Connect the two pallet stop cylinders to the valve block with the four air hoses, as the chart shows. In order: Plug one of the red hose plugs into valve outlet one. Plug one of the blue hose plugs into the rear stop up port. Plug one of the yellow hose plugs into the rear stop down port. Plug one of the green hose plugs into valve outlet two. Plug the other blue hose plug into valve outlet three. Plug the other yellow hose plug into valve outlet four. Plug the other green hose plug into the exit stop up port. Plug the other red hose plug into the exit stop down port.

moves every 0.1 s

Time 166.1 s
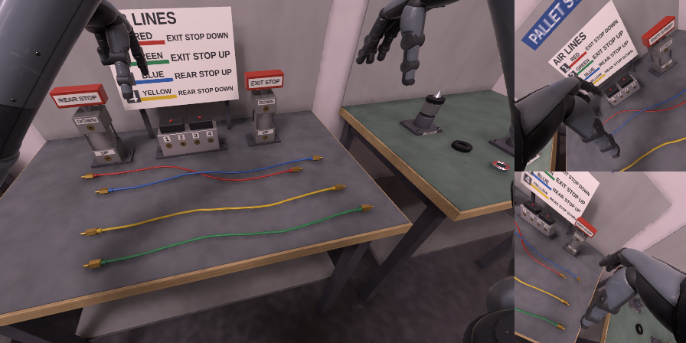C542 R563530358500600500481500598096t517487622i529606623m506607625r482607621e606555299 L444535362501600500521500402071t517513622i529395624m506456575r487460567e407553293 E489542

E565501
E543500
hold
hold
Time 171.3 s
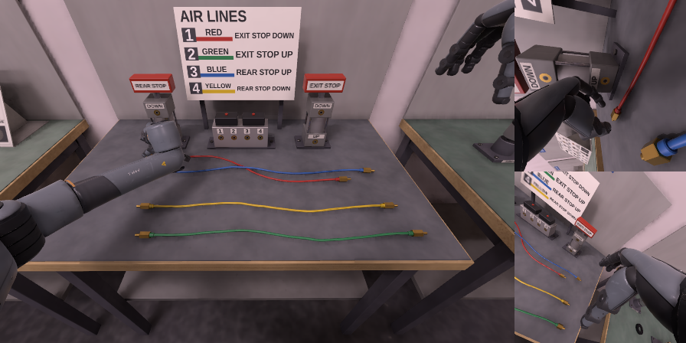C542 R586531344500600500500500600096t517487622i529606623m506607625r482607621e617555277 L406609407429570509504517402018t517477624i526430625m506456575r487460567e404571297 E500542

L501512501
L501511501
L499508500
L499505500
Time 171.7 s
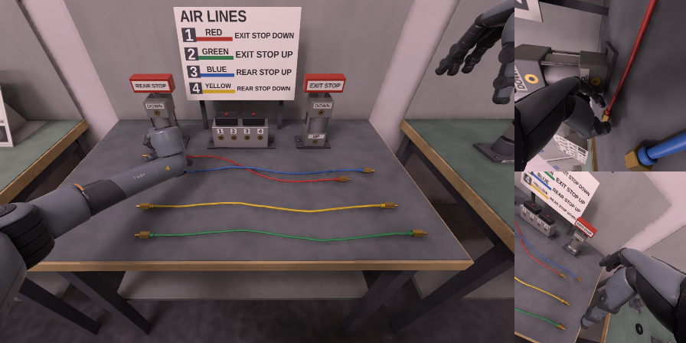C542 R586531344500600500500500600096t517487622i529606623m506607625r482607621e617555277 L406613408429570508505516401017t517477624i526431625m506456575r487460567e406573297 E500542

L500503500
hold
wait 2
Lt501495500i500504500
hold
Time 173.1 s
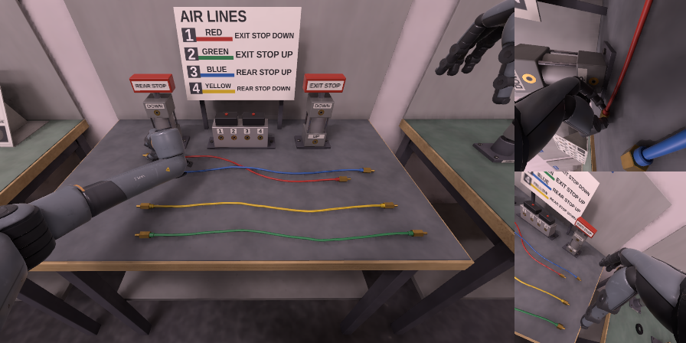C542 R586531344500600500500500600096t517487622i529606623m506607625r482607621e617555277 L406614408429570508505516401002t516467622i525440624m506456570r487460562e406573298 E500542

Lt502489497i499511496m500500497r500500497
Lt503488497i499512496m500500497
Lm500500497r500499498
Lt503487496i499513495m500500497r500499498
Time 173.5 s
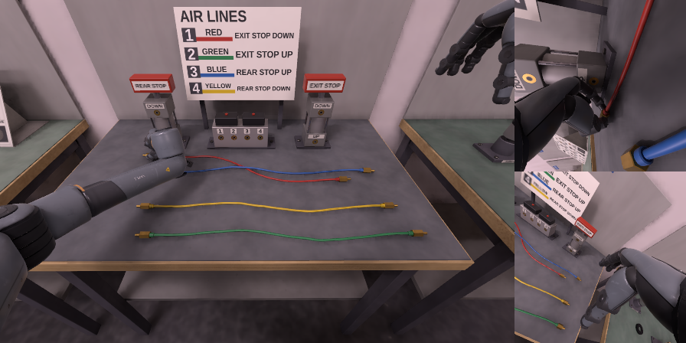C542 R586531344500600500500500600096t517487622i529606623m506607625r482607621e617555277 L406614408429570508505516401002t516466623i525440624m506456566r487460559e406573298 E500542

Lt503486496i499514495
L499500499t503485495i499515494m500499498r500499499
L499498498
L500496497t504484495i499516494r500499499
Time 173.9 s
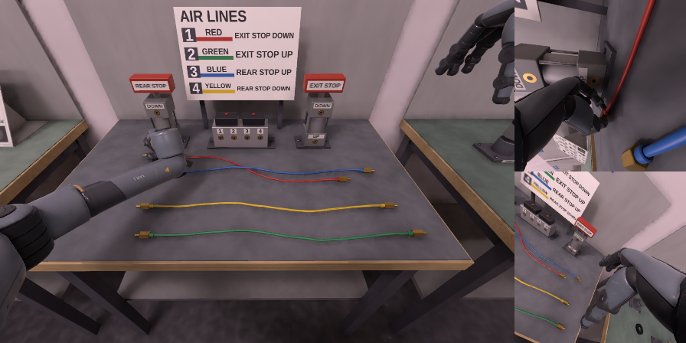C542 R586531344500600500500500600096t517487622i529606623m506607625r482607621e617555277 L406613407429570508505516401000t515464622i525442623m506455564r487458557e405573297 E500542

L501495497500501500500t505484495i499516494r500499499
L500494497t505484494i499516493
L499493497500502500500t503485494i499515493
L500490497500502500500i499513493e492492497
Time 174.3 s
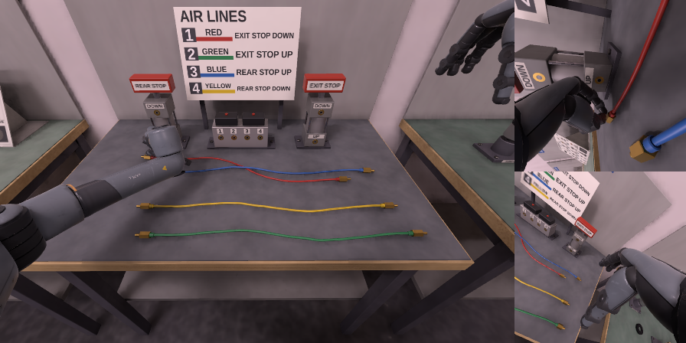C542 R586531344500600500500500600096t517487622i529606623m506607625r482607621e617555277 L406610406430570510503517401000t516457620i524449621m506455564r486457556e403572296 E500542

L501488496500502500500t504483493i499516492
L503489495500504500500t501504503i500495504m500501511r500502511
L504492495500505500500t501503503
L505493495500507500500t501502503i500498503
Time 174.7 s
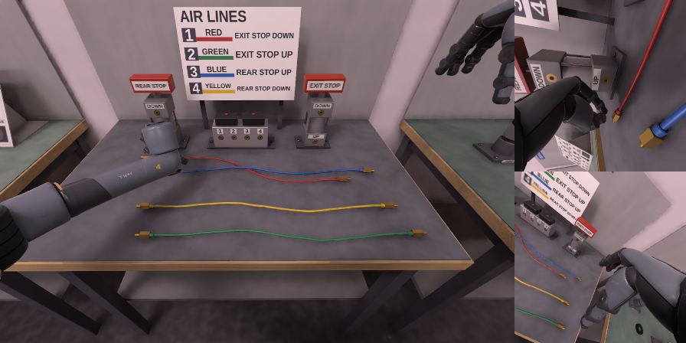C542 R586531344500600500500500600096t517487622i529606623m506607625r482607621e617555277 L407606404430570513499517401000t515458622i524448623m506456569r487459561e399569294 E500542

L507493495499508500500t501498501i500503500r500500503
L511493495499509500500t502491497i499510496m500500499r500500499
L514493494500509500500t503480492i498521490m500500497r500500497
L516493493500510500500t505472486i498528484
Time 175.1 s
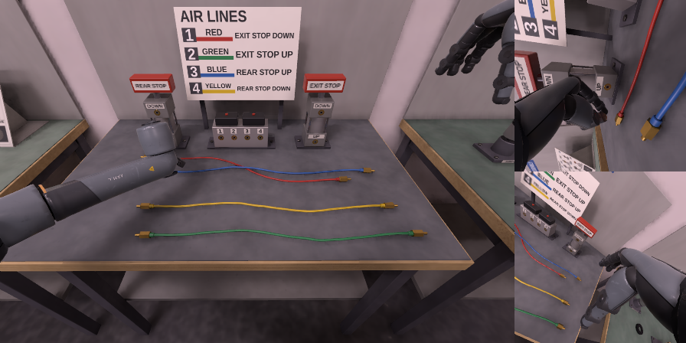C542 R586531344500600500500500600096t517487622i529606623m506607625r482607621e617555277 L412603402432570522485516403000t516457623i524449624m506456573r487459566e395567291 E500542

L519492493500511499500t505474487i498526485m500500497r500500497
L520493494500511500500t506475488m500500497r500500497
L522495495500511500500i498519488m500500497r500500497
L521497496500511500500t507483492i499514492m500500497r500500497
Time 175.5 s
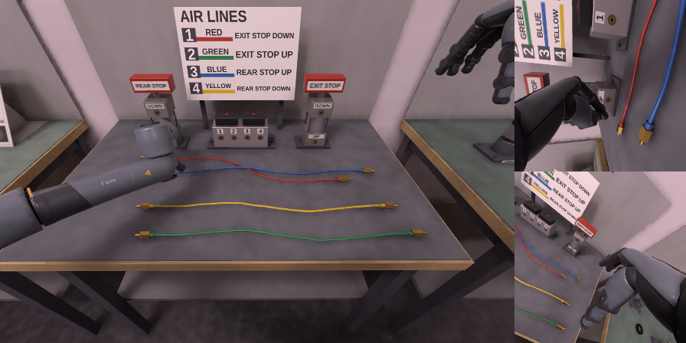C542 R586531344500600500500500600096t517487622i529606623m506607625r482607621e617555277 L422600400437570534468516407000t512449619i523460619m506455570r487459562e392566288 E500542

L520498496500512500500m500500497r500500497
L518499497500512500500i499514491e495495497
L517499498500511499500m500500497r500499497
L517499499500511499500m500500497
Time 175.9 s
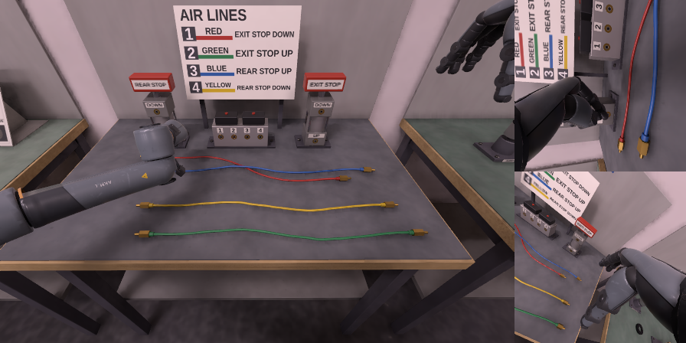C542 R586530344500600500500500600096t517487622i529606623m506607625r482607621e617554277 L430599399444570544452516414000t512449619i523460620m506454569r487459559e390563287 E500542

L518499500500512500500
L517499500500512500500m500500497r500499499
L516498500500511500500r500499499
L515499500500511500500r500499499
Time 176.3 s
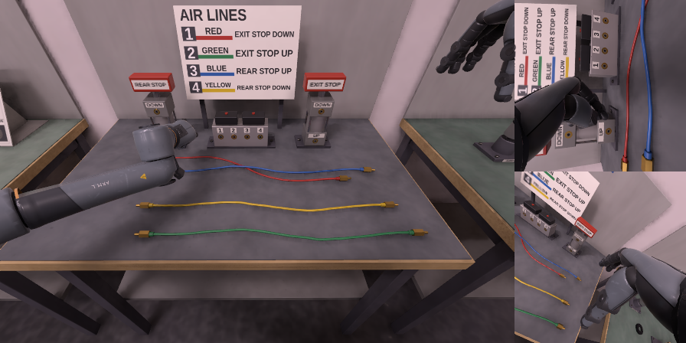C542 R586530344500600500500500600096t517487622i529606623m506607625r482607621e617554277 L438598400453570553438516423000t512448619i523460619m506453566r487458557e389563286 E500542

L516501500500511499500m500501498
L516502500500511499500
L517502500500512500500
L516502500500512500500
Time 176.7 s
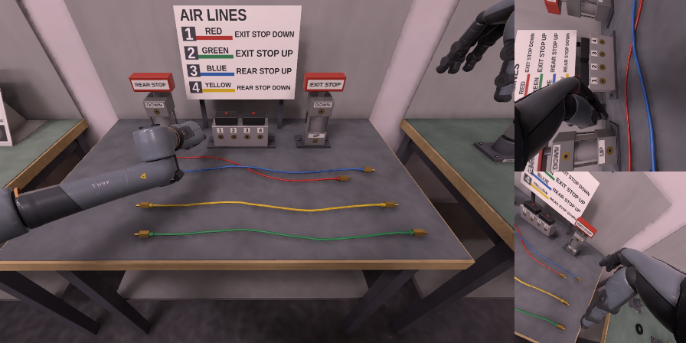C542 R586530344500600500500500600096t517487622i529606623m506607625r482607621e617555277 L446599400463570561426516435000t512448619i523460619m506454565r486457556e389562286 E500542

L515502501500512500500m500501498
L514502501500511500500
L514502501500511500500
L514501501500512499500
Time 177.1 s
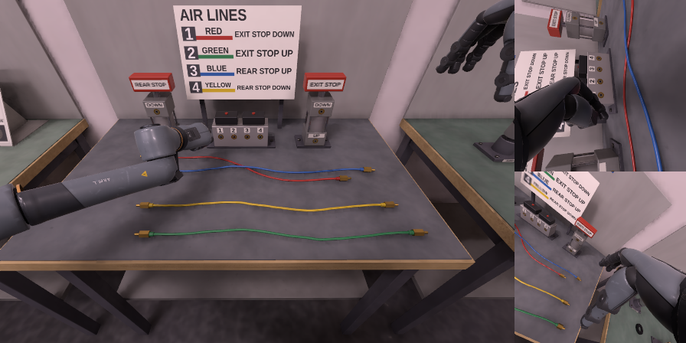C542 R586530344500600500500500600096t517487622i529606623m506607625r482607621e617555277 L453600401474570566415516449000t512448619i523460619m506454565r486457556e390561287 E500542

L514501500500511499500
L513501501499510500500
L512501502499510500500
L510501505500510500500
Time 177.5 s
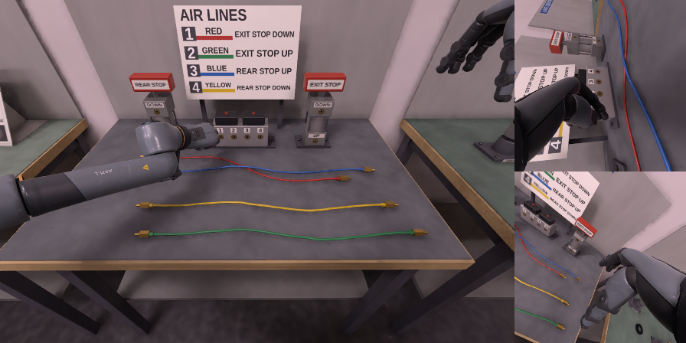C542 R586530344500600500500500600096t517487622i529606623m506607625r482607621e617555277 L459600402485570569408516464000t512448619i523460619m506454565r486457556e391557290 E500542

L509502507500509500500
L508502508500508500500
L507502508500507500500
L507502508500506500500
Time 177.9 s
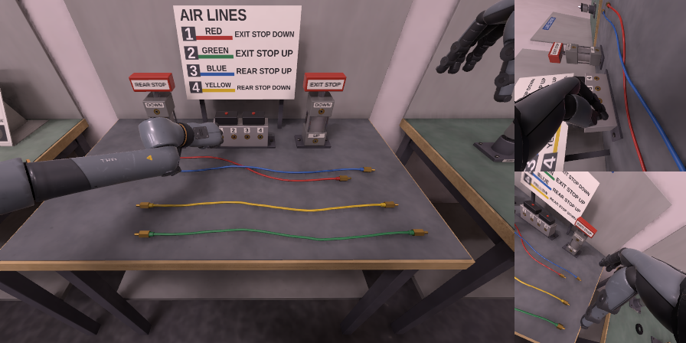C542 R586530344500600500500500600096t517487622i529606623m506607625r482607621e617554277 L463601405494570571404516475000t512448619i523460619m506454565r486457556e395551294 E500542

L506502508500505500500
L505501508500505500500
L504500507500504500500
L503500505500503500500
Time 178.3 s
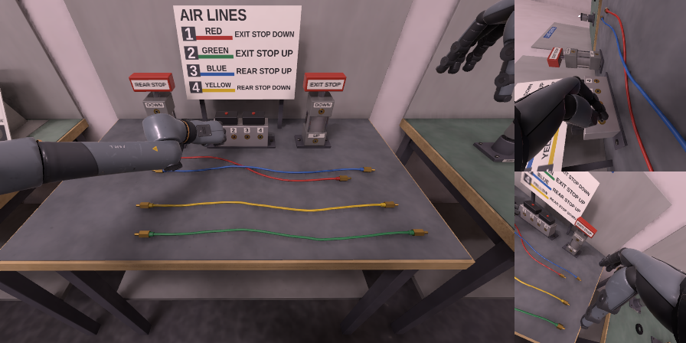C542 R586530344500600500500500600096t517487622i529606623m506607625r482607621e617554277 L466602409499570571403516483000t512448619i523460619m506454565r486457556e401543299 E500542

L502501503499502500500
L501501502
L500500501500501500500
hold
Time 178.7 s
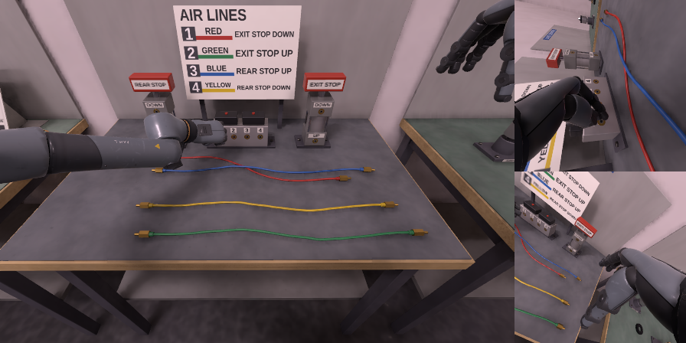C542 R586530344500600500500500600096t517487622i529606623m506607625r482607621e617554277 L467602410501571571402516485000t512448619i523461619m506454565r486457556e404539300 E500542

L500500500
hold
hold
L499500499500499500500t507486494i499510494m500501498r500499499
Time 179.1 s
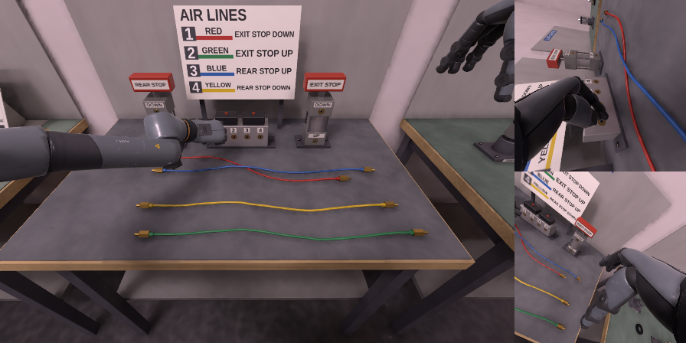C542 R586530344500600500500500600096t517487622i529606623m506607625r482607621e617555277 L467602410501570571402516485000t512448619i523460619m506454565r486457556e404539300 E500542

L499499498500498500500t506489496i499508496m500500499
L497499497500497500500t505495498i500502499m500501501r500501502
L494498496500496500500t503505501i500493502m500503504r500503506
L493497495500494500500t501514503i501484504m500502509r500503510
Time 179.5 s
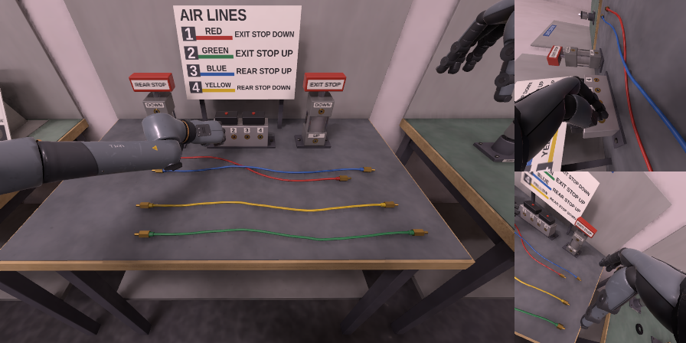C542 R586530344500600500500500600096t517487622i529606623m506607625r482607621e616555277 L465602408497571571403516480000t512451620i523457621m506456566r487459559e400543298 E500542

L490495495500492500500t502512503i501487504m500501506
L486494494500490500500t501516503i501483504m500500503r500500506
L485493492500489501500t505511503i501490503m500500503
L483494491500487501500t504511501i501491501
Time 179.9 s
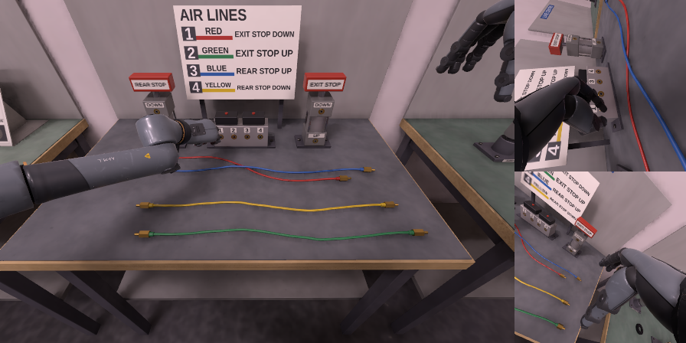C542 R586530344500600500500500600096t517487622i529606623m506607625r482607621e617555277 L458599405485571569408515465000t515465623i525441625m506456573r487460567e394553292 E500542

L482494491500485500500t503504501i500497501m500500503
L480495493500484500500t501508500i501493500
L479495497500483501500t500502500i500498500
L478497500500483501500t500507500i501493500
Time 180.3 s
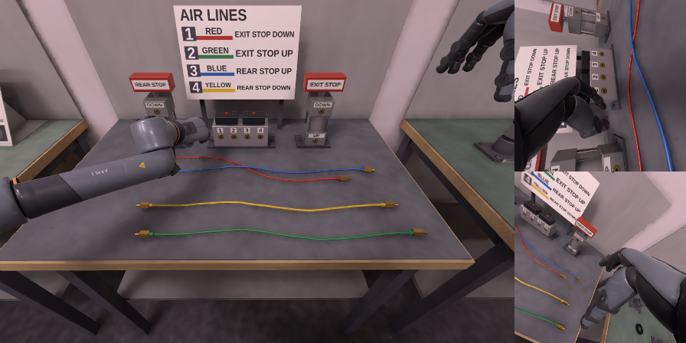C542 R586530344500600500500500600096t517487622i529606623m506607625r482607621e617555277 L448597403468571563419515443009t517472623i525436625m506456575r487459567e390559288 E500542

L479499501500483501500
L478500502500483500500
L477500502500483500500
L477501501500483501500
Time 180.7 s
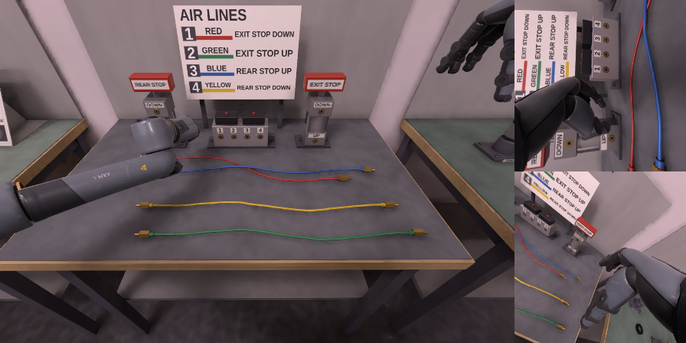C542 R586530344500600500500500600096t517487622i529606623m506607625r482607621e617555277 L438597403453571553437515424016t517476624i526431625m506456575r487459567e390562288 E500542

L478500500500483501500
L478501500500483501500
L477503500500483501500
L477504501499483500500
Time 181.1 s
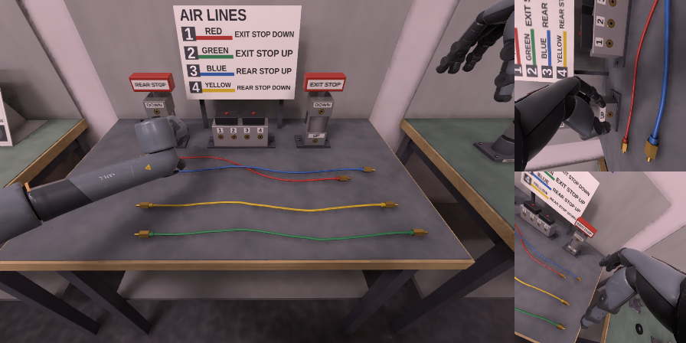C542 R586530344500600500500500600096t517487622i529606623m506607625r482607621e616555277 L427598402441571538458514410016t517476624i526431625m506456575r487459567e392564289 E500542

L479503502499483500500
L479502502500483501500
L480503502500483501500
L481505502499484501500
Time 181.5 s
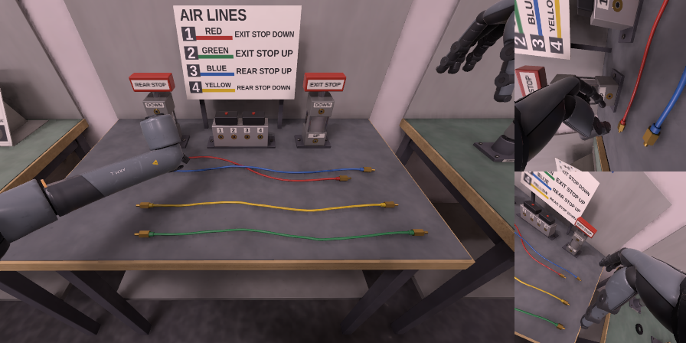C542 R586530344500600500500500600096t517487622i529606623m506607625r482607621e617555277 L417599403433571521483513402016t517476624i526431625m506456575r487459567e396566292 E500542

L483506503499485500500
L485508505500486500500e514501510
L487510506500488501500
L489510506499490501500
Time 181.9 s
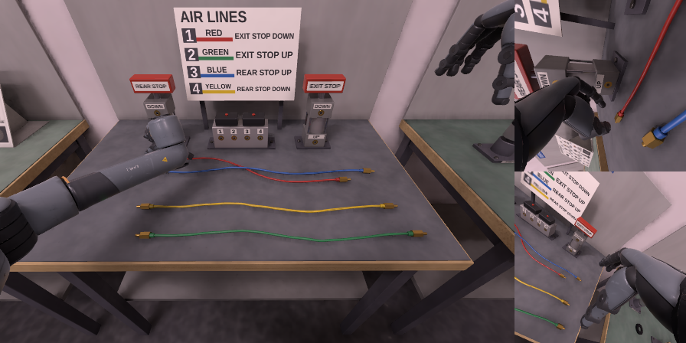C542 R586531344500600500500500600096t517487622i529606623m506607625r482607621e617555277 L411604404430571507503512401016t517476624i526431625m506456575r487459567e402568296 E500542

L491509506499491500500
L493506505500493500500
L495505502500495500500
L496503501500497500500
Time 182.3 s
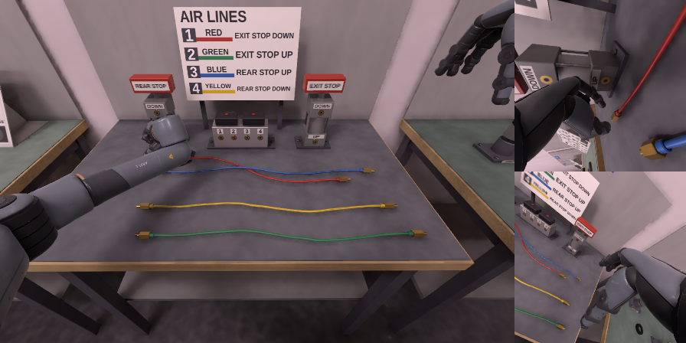C542 R586531344500600500500500600096t517487622i529606623m506607625r482607621e617555277 L408607405430571499513511401016t517476624i526431625m506456575r487459567e407570299 E500542

L497502501500498500500
L498501501
hold
hold
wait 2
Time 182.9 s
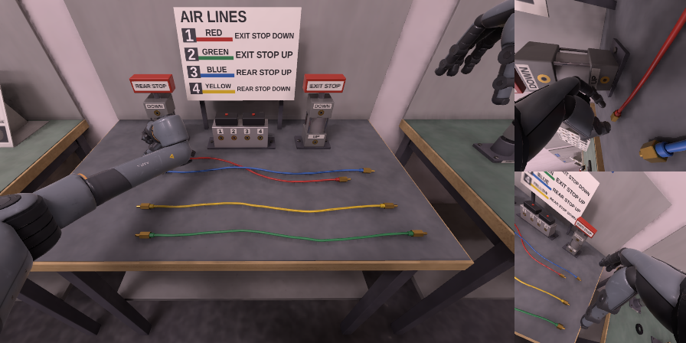C542 R586531344500600500500500600096t517487622i529606623m506607625r482607621e617555277 L407608406430571498514511402016t517476624i526431625m506456575r487459567e408570300 E500542

hold
L499500500
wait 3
L499501499
L498502499
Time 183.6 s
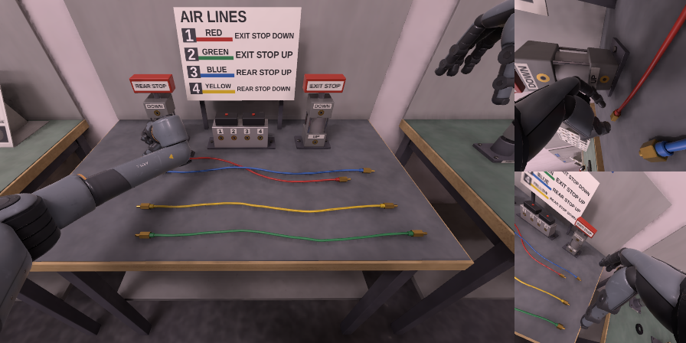C542 R586531344500600500500500600096t517487622i529606623m506607625r482607621e617555277 L406608406430571498514511402016t517476624i526431625m506456575r487459567e408570300 E500542

L496504500
L496507500
L497509500
L498509500
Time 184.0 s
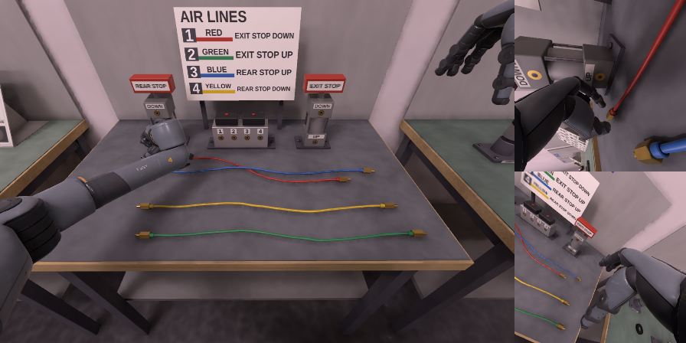C542 R586531344500600500500500600096t517487622i529606623m506607625r482607621e617555277 L405611406430571498514511402016t517476624i526431625m506456575r487459567e408571299 E500542

L499509500
L500508500
L500506499
L500504499
